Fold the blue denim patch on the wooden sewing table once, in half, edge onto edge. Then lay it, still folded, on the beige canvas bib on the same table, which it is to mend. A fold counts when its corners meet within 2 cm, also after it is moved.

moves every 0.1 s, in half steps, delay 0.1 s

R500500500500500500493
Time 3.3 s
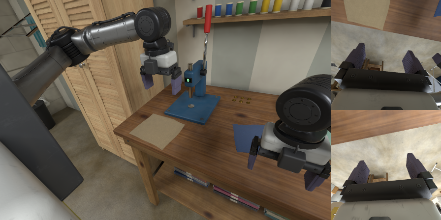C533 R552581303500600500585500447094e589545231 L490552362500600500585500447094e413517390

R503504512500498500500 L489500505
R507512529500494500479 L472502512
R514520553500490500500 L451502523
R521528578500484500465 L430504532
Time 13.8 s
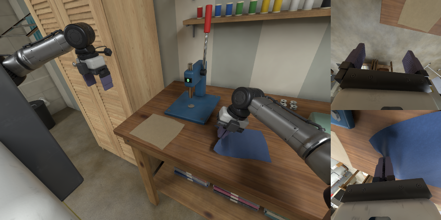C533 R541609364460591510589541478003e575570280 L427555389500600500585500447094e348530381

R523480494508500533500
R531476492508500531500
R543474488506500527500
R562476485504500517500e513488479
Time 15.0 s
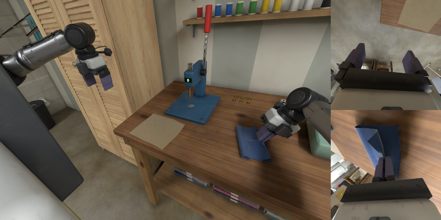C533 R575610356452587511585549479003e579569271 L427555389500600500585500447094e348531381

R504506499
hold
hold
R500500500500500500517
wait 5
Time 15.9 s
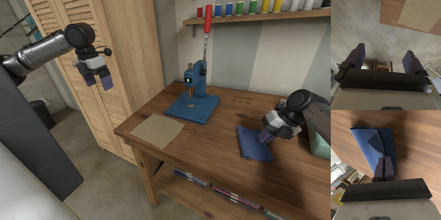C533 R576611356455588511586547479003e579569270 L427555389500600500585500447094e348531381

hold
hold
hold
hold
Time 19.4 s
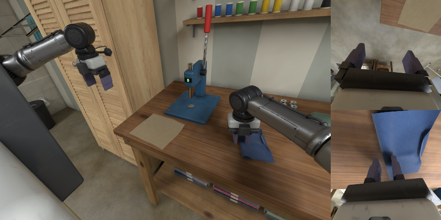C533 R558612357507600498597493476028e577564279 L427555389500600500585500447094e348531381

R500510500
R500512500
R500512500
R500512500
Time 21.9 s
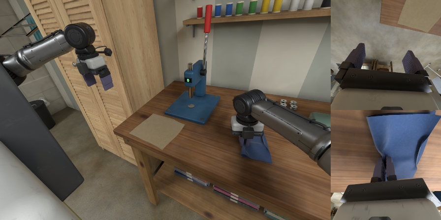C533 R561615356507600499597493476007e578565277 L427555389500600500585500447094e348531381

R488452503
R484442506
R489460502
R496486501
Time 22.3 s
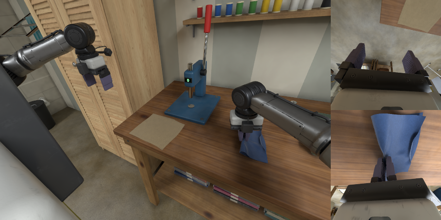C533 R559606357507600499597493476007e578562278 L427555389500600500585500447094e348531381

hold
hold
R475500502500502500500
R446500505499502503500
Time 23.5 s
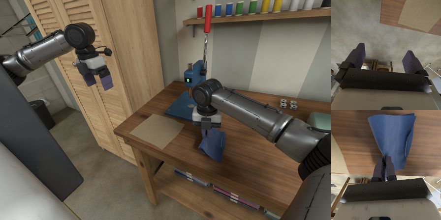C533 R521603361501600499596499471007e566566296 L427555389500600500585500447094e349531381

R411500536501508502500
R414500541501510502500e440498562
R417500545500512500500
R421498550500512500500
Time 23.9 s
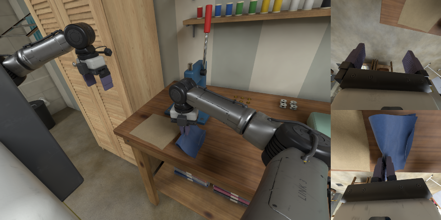C533 R502603369500600499594500465007e553566309 L427555389500600500585500447094e349531381

R421500555500512500500
R422500557503512501500
R424502555503512501500
R431504551500512500500
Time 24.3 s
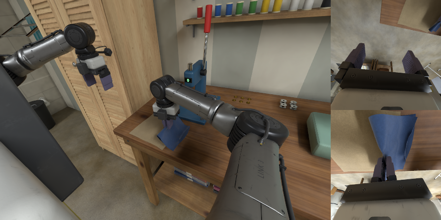C533 R487603379500600499590500457007e541566318 L427555389500600500585500447094e349531381

R442510543500510500500
R454516536502506499500
R464524529
R469530523
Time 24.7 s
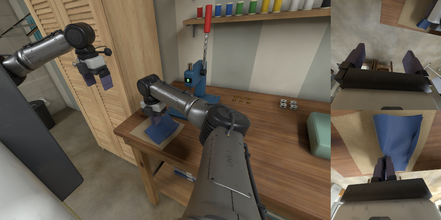C533 R474605388500600499587500451007e526565325 L427555389500600500585500447094e349531381

R474532519
R480528513501500502500
R490516507
hold
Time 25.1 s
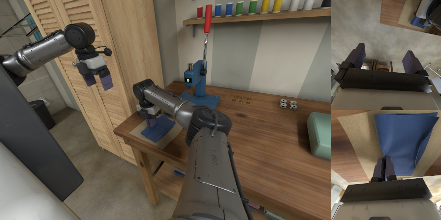C533 R468612392500600500587500451007e517567327 L427555389500600500585500447094e349531381

hold
hold
R500500500500500500517
hold
hold
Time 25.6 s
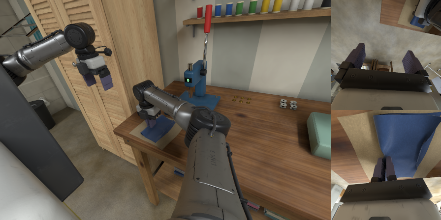C533 R468612392500600500587500451007e517568327 L427555389500600500585500447094e349531381

hold
hold
hold
R500494500500500500506
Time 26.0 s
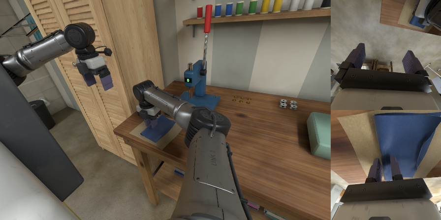C533 R468612392500600500587500451024e517568327 L427555389500600500585500447094e348531381

R500472500e505480504
R502446496500500500512e513466506
R512430482
R524428464500502500520
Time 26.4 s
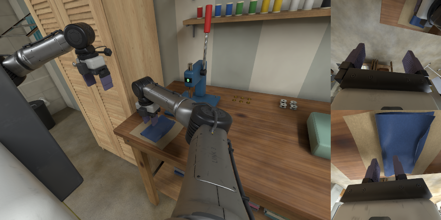C533 R468607392500600500587500451039e518564327 L427555389500600500585500447094e348531381

R539434443
R548442427499500498524e583472473
R552448420e593450467
R554450418498500501521e592448461
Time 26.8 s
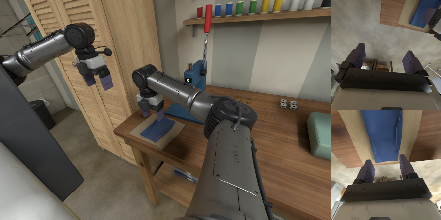C533 R475593381500600501587500450067e532559324 L427555389500600500585500447094e348531381

R553452421498500501500e585446455
R548458427498500501511e570454458
R537466444
R525480462
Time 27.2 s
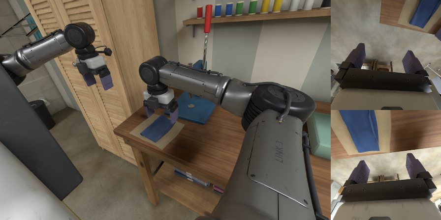C533 R486582365500600501587500451094e550548315 L427555389500600500585500447094e348530381

R512488482
hold
R500500500
hold
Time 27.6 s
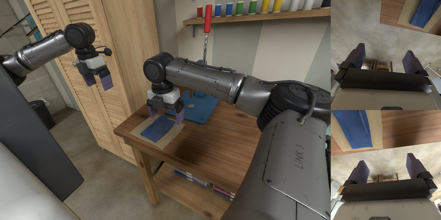C533 R490579360500600500587500451094e555547311 L427555389500600500585500447094e348531381

R498502501499500498491
R499510513
R498522526500502500472
R496538544500506500500
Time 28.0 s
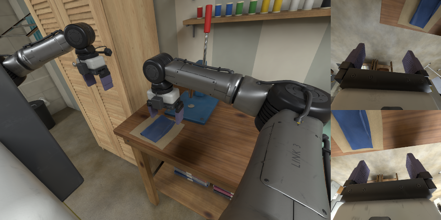C533 R490581362500600500587499451088e554547312 L427555389500600500585500447094e349531381

R494548557500508500460
R493556565500508500500
R492560568502508499464
R493564562502508499500
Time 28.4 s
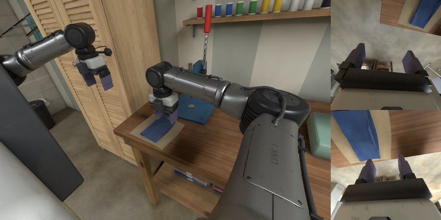C533 R488593376500600499584499445047e545553318 L427555389500600500585500447094e349531381

R497562553
R497560543
R498558533
R498548523
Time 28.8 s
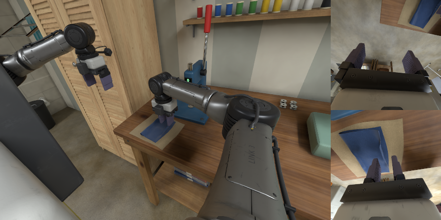C533 R487604384501600499582499443029e539558320 L427555389500600500585500447094e349531381

R498534516500502500500
R500518507
R499506503
Re503496498
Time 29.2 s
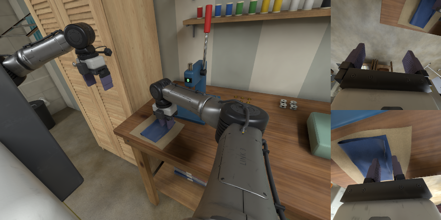C533 R487610387501600499582499443029e536562322 L427555389500600500585500447094e349531381

hold
hold
R500500500
R500504500
R500510500
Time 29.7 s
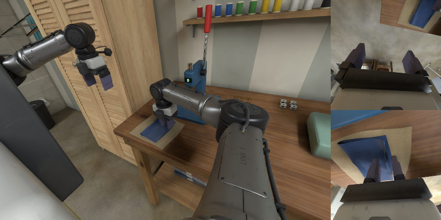C533 R487610387500600499582499443029e536561322 L427555389500600500585500447094e349531381

R500512500
R500512500
R500512500
R500512500
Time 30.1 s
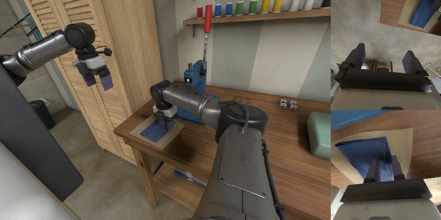C533 R487613387501600499582499443029e535562321 L427555389500600500585500447094e348531381

R500512500
R500512500
R500512500
R500500500
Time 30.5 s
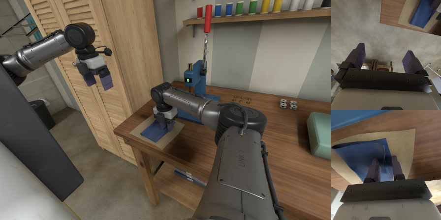C533 R487615387500600499582499443029e535563321 L427555389500600500585500447094e348531381

hold
hold
hold
hold
hold
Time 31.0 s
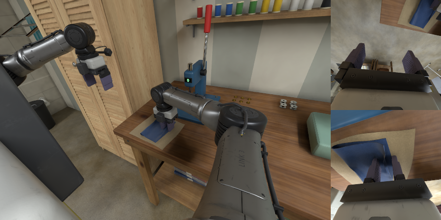C533 R487614387500600499582499443029e535563321 L427555389500600500585500447094e348531381

R500498500
R502498499
R506498494
R512498489
R520500487
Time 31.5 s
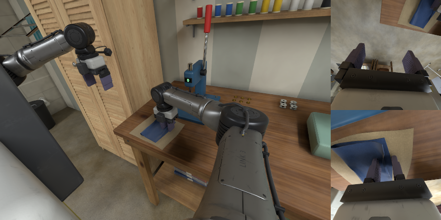C533 R488614386501600499582499443029e536563321 L427555389500600500585500447094e348531381

R520500487
R518500488
R513500491
R508504494
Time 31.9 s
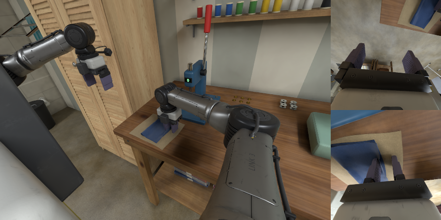C533 R492614384501600499582499443029e540564319 L427555389500600500585500447094e349531381

R503508498
hold
R500502500500500500500
R502490499
R504474495
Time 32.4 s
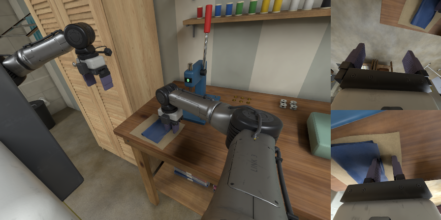C533 R492614383500600500582500443029e541564318 L427555389500600500585500447094e348531381

R506454484
R508444473
R507462478
hold
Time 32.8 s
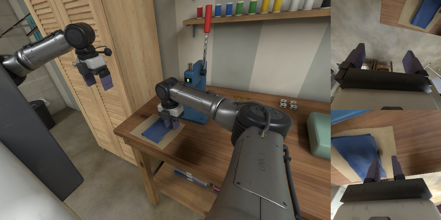C533 R494606380500600500582499443029e545560316 L427555389500600500585500447094e348531381

hold
R498500501
R498500501
R492504506
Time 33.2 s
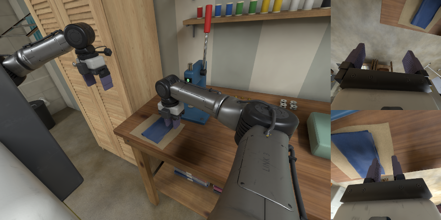C533 R494604379500600500582499443029e546560316 L427555389500600500585500447094e348531381

R482508512
R471516517e474500515
R468520521501500502500
R477520516
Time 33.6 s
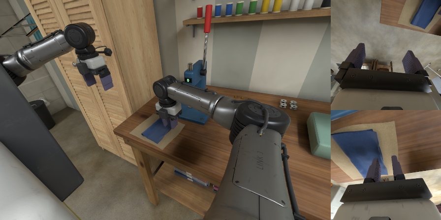C533 R490606381500600499582499443029e542560318 L427555389500600500585500447094e349531381

R488518508
R495512503
hold
hold
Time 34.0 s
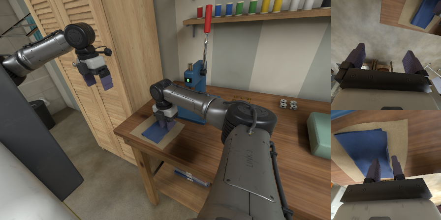C533 R487610384500600500582500443029e539562320 L427555389500600500585500447094e349531381

hold
R500508500
R500518500
R499520498
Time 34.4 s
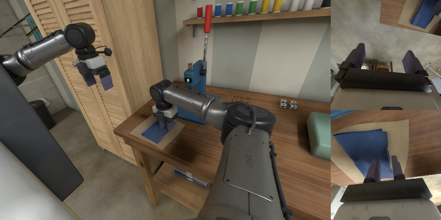C533 R487611384500600500582500443029e538562320 L427555389500600500585500447094e348531381

R500516500
R496508505
R489502509
R485498510
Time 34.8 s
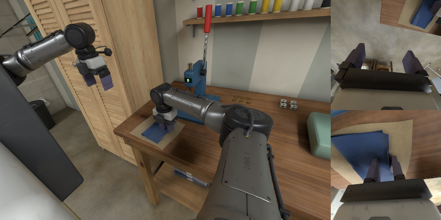C533 R486614384500600500582500443029e537564320 L427555389500600500585500447094e348531381

R485500510
R487500509
R488500508
hold
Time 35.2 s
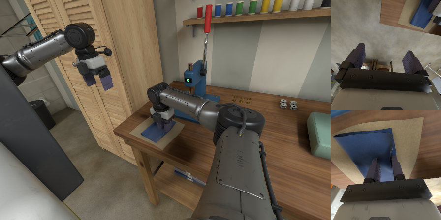C533 R483614386500600500582500443029e534564322 L427555389500600500585500447094e348531381

hold
R505498497
R509494496
R515490497
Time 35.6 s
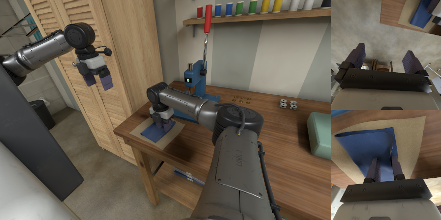C533 R483613386500600500582500443029e534564322 L427555389500600500585500447094e348531381

R519490499
R523494502
R521498503
hold
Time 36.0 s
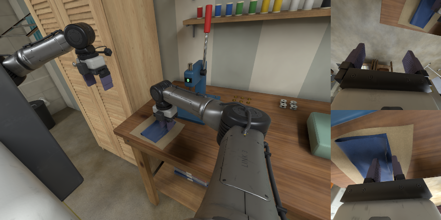C533 R487612386500600500582500443029e536563321 L427555389500600500585500447094e348531381

R503500501
hold
hold
R501474497
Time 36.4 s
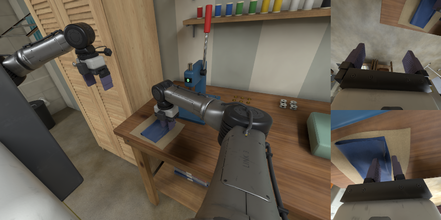C533 R488612386500600500582500443029e537563320 L427555389500600500585500447094e348531381

R501448494502500499516
R504430478e527460494
R509428456500500500538
R514430435
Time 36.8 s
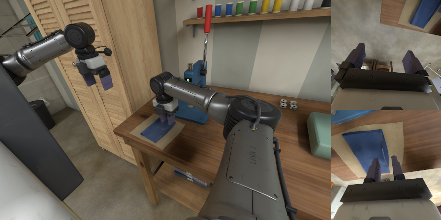C533 R489601383500600501582500443029e540558320 L427555389500600500585500447094e348531381

R516436422497500499540
R514440421497500499540
R513444429500500500540
R509458446500500500538
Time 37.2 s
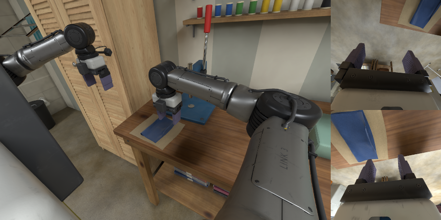C533 R492587368500600501582500443061e551552314 L427555389500600500585500447094e348531381

R508472461
R504486481
R501496494
hold
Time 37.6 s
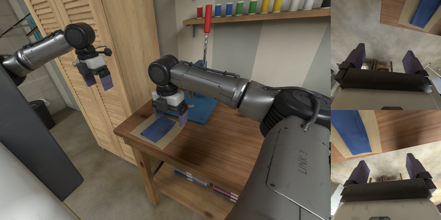C533 R493582361501600501582500443094e556549310 L427555389500600500585500447094e348531381

hold
hold
hold
hold
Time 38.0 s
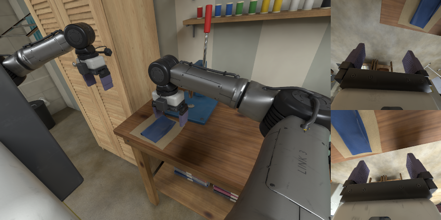C533 R493582361501600500582500443094e556550310 L427555389500600500585500447094e348531381

hold
hold
hold
hold
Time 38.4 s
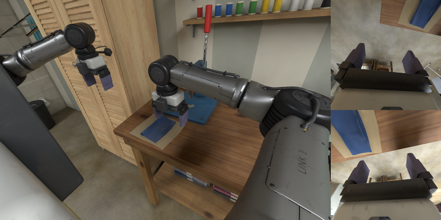C533 R493582361501600500582500443094e556550310 L427555389500600500585500447094e348531381

done
